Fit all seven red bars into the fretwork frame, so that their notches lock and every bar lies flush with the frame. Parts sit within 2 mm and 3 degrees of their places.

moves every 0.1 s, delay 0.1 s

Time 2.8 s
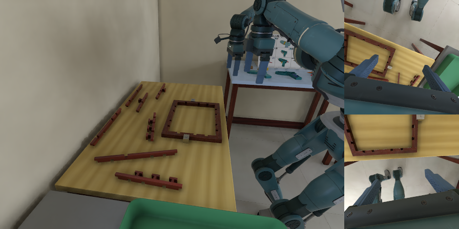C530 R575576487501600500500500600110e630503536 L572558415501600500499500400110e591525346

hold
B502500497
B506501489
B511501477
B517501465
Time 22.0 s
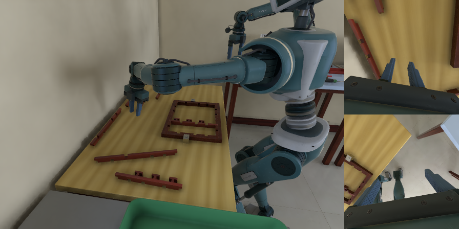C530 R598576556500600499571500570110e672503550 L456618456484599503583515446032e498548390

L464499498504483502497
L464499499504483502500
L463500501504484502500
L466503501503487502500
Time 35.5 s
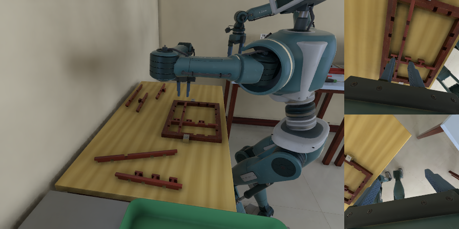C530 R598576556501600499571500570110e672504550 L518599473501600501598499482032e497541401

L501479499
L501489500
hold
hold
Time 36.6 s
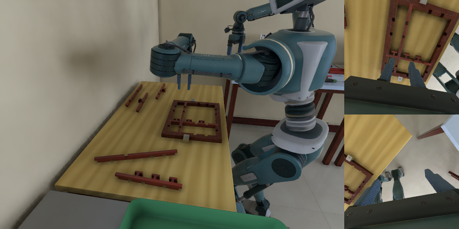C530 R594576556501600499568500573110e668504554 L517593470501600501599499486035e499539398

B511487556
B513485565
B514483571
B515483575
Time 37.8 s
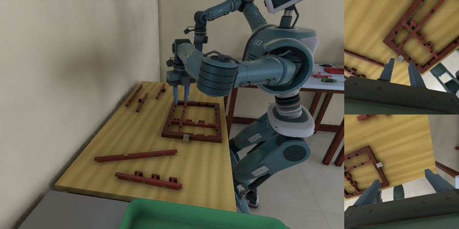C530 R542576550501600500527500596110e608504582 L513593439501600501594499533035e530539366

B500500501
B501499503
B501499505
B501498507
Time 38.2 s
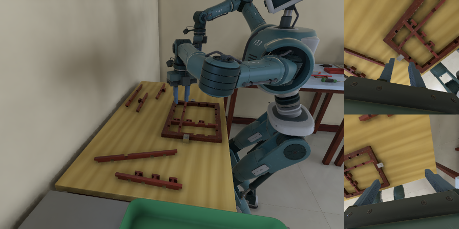C530 R541576550501600500527500596110e607504582 L513593438501600501594499534035e531539365

B502498509
B502497510
B502497511
B502497512
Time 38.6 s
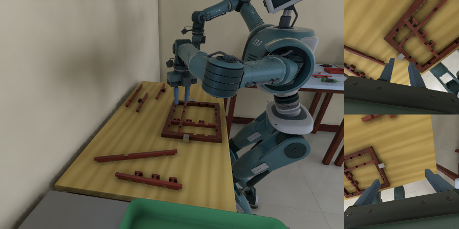C530 R539576549501600500524500597110e604504583 L514593437501600501593499536035e533539364

B503497513
B503497515
B503496516
B503496516
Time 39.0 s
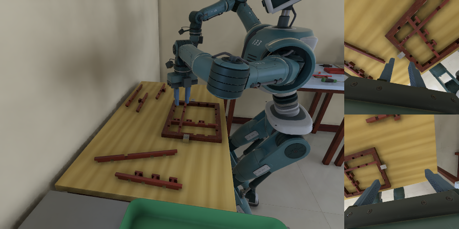C530 R534576547501600500520500598110e598504583 L514593433500600501591499540035e537539362

B503496516
B503496517
B503496518
B503496518
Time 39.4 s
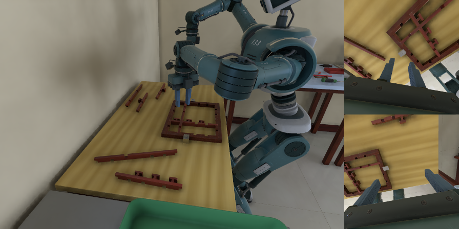C530 R530576544501600500515500599110e591504584 L515593431500600501590499544035e541539360

B504496518
B504495518
B504495518
B503496518
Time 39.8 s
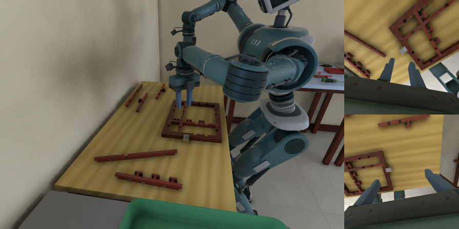C530 R524576541501600500509500600110e583504585 L516593427500600501587499550035e545539358

B503496518
B503496517
B503496516
B503497515
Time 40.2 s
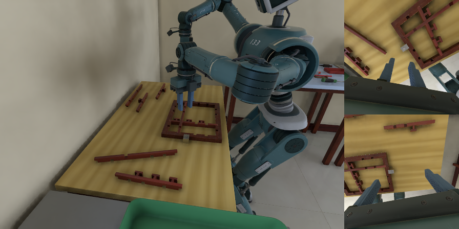C530 R520576539501600500505500600110e576504584 L517593424500600501584499554035e550539356

B503497514
B502497513
B502497512
B502497511
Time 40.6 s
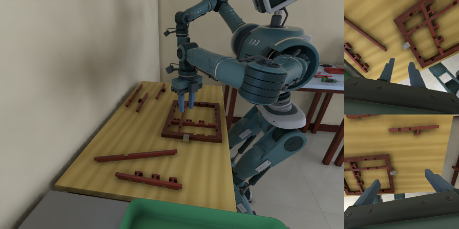C530 R515576536501600500500500600110e571504584 L518593421500600501582499557035e554539355

B502497510
B501498508
B501499506
B501499505
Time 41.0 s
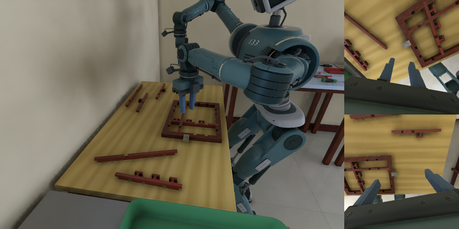C530 R513576534501600500498500600110e568504584 L519593419500600501581499559035e556539354

B501499504
hold
hold
hold
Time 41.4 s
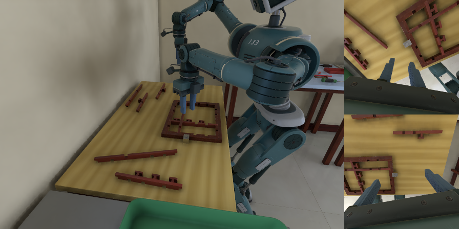C530 R513576534501600500497500600110e567504584 L519593419500600501580499560035e556539354

hold
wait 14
R499502501500503500500 L498500499500499500500
R497504503500506500495 L495501498500497500500
R495508506500509500500 L492503497500495500500
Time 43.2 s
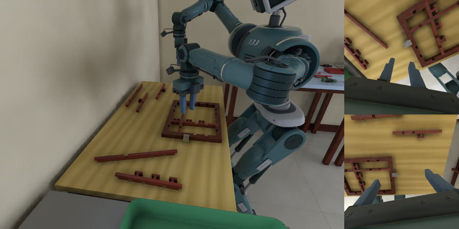C530 R512577535501600500503500600105e566504584 L517594418500600501578499562035e556539354

R494510508500512500493 L490504496500493500500
R493513510500515500500 L488503495500492500500
R492515511500517500496 L486503494500491500500
R492516511500518500500 L484504494500491500500
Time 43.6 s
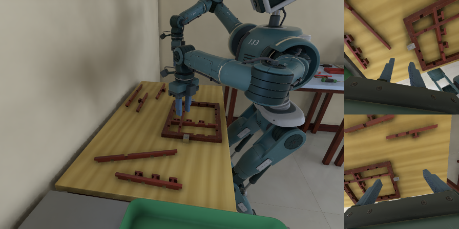C530 R509582538501600500522500598097e565505584 L513595417500600501571499570035e555540355

R492516510500518500496 L484505494500491500500
R492515509500518500500 L485505494500490500500
R492514509500518500496 L485505494500490500500
R492514510500518500500 L485505494500491500500
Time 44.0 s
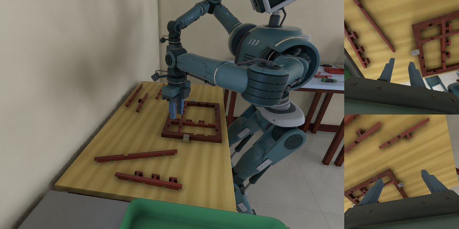C530 R506589543501600499550500587089e563506584 L505597414500600501560499580035e554541356

R491514511500518501496 L485504495499491500500
R492515512501518500500 L485505496499491501500
R491515511501517500496 L485506496500490501500
R491515511500517500500 L485506494500490500500
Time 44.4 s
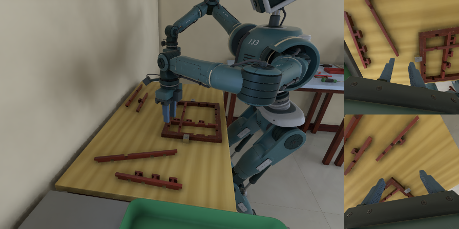C530 R502596548501600500571500571081e561507583 L499600412500600501548499588035e551542358

R491515511500518500496 L484505494500491500500
R491515511500518500500 L484504494500491500500
R490516510500518501496 L485503494500491500500
R491516509500518501500 L485503493500491500500
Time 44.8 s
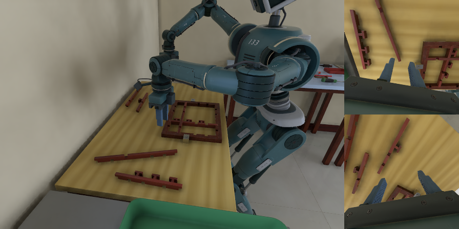C530 R499602552501600499585500552073e557510582 L493601410500600501537499593035e549543360

R492515510500518500496 L484504493500490501500
R492514510500518500500 L484504493500490501500
R492515510500518500496 L484503494500491500500
R492515510500517500500 L485504495500491500500
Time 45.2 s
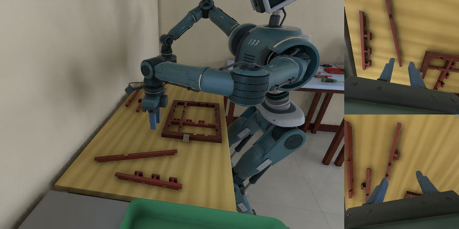C530 R496608556501600499596500528065e554512580 L486603407500600501524499597035e547544363

R491515511500517500496 L485505495500491500500
R491515510500518500500 L486505495500490500500e494499507
R491515510500518501496 L486504495500490501500
R492516509500517501500 L485503495499491501500
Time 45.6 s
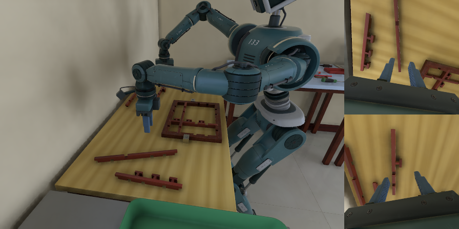C530 R492615561500600499600500499057e550515579 L479605405500600501508499600035e544544366

R492518509500516500497 L485503494499491500500
R494523507500513500500 L484504494500491500500
R496527505500509500500 L484505494500491500500
R499528502 L486505495500492500500
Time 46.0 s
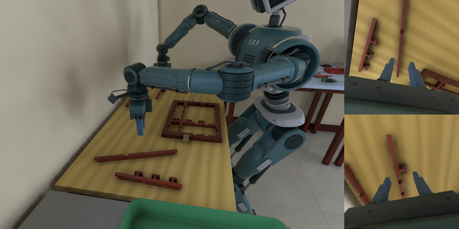C530 R490625564500600499598499482054e546521578 L473606403500600501495499600035e540545370

R500527500 L489504496500492500500
R500523500 L491502497500494501500
R499517500500500501497 L493500497500496501500
R499508500 L496500498
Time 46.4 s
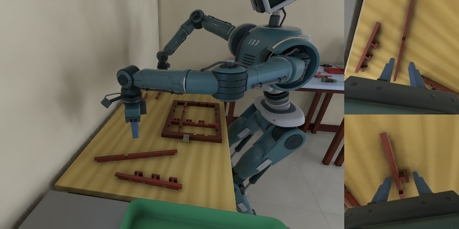C530 R490634564500600499598500482053e542527576 L469607401499600501487499599035e539546373

R500502500
hold
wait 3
R500500500500500500460
R500500500500500500460
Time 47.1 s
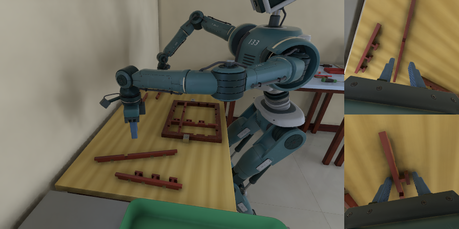C530 R490634564499600499598500482051e542527576 L469607401499600501487499599035e538546373

R500500500500500500460
R500500500500500500460
hold
hold
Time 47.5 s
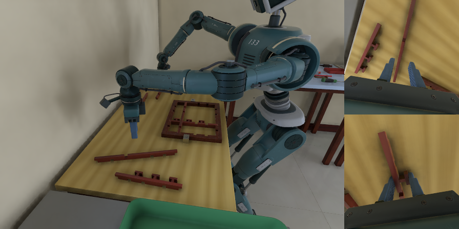C530 R490634564499600499598500482033e542527576 L469607401499600501487499599035e538546373

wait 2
R500495501
R500488501
R502480500
R506475500
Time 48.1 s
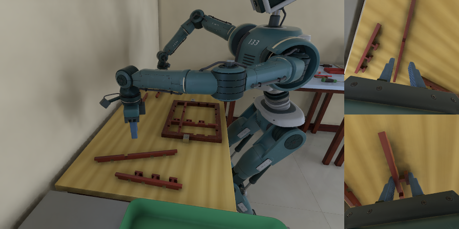C530 R490628564499600499598501482033e544524577 L469607401499600501487499599035e538546373

R511470500
R516467500
R519466499e524479512
R520466499e527486517
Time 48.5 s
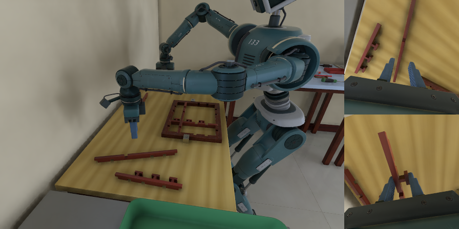C530 R497614564499600499598501482033e553515581 L469607401499600501487499599035e538546373

R521466499e529487516
R522466500e529486513
R523466500e529485510
R523467499e528486508
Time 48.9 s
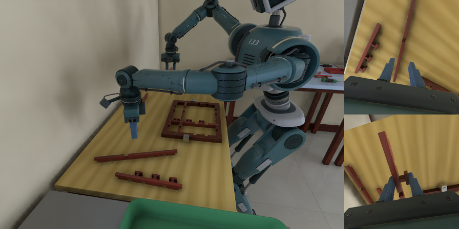C530 R505602564499600499598501482033e566508587 L469607401499600501487499599035e538546373

R522471499e526489506
R519475499e523492505
R515481500e518495504
R511486500e513496503
